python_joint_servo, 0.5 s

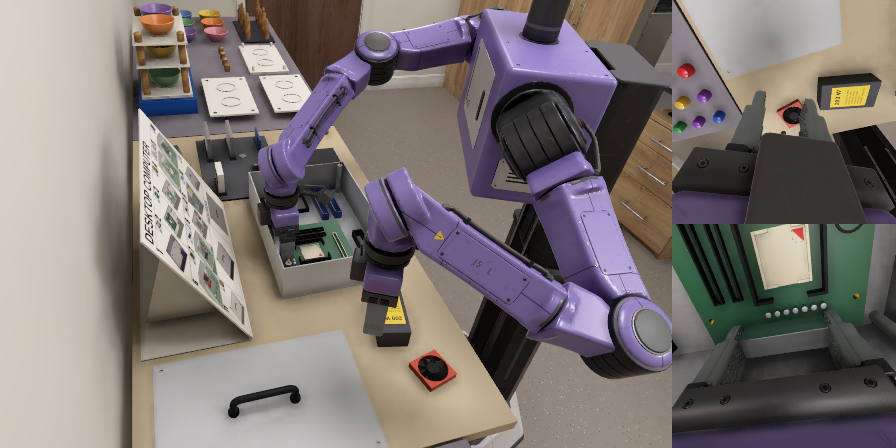R joints 84 -18 65 51 -56 -81 66, 479 148 34, 0 0 -100, -43 91 0, 83. L joints 138 130 51 140 -50 -146 71, 280 420 170, 0 0 -100, -7 -100 0, 40. Torso joints 785. Base. Camera 328 928 740, 4 -78 -62, -99 -11 8
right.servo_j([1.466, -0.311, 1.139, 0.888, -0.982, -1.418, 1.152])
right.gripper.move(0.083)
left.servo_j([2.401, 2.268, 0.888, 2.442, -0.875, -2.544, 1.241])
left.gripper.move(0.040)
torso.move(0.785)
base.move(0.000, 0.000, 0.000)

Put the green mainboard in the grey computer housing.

right.servo_j([1.455, -0.321, 1.132, 0.870, -0.983, -1.415, 1.145])
right.gripper.move(0.094)
left.servo_j([2.401, 2.269, 0.888, 2.442, -0.875, -2.544, 1.240])
